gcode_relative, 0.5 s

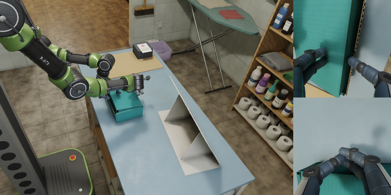R 615 14 70, 31 23 -92, 0 -97 -24, 0, tips 0 -1 143, 12 3 145, -12 2 145. L 443 9 92, 36 0 -93, -93 1 -36, 41, tips 0 19 141, 12 -38 147, -12 -38 147. Base. Camera 189 -946 1025, 32 65 -69, 92 -40 6

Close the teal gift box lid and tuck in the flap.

T1 G91 G1 X-0.3 Y0.1 Z0.3 A0.0 B0.0 C0.0 S0.3
T2 G91 G1 X-0.5 Y0.6 Z-2.3 A0.2 B0.2 C-0.1 S86.6
T2 M100 (thumb) 0.0 20.3 -2.4
T2 M100 (index) 0.0 6.8 -0.1
T2 M100 (middle) 0.0 4.3 0.5
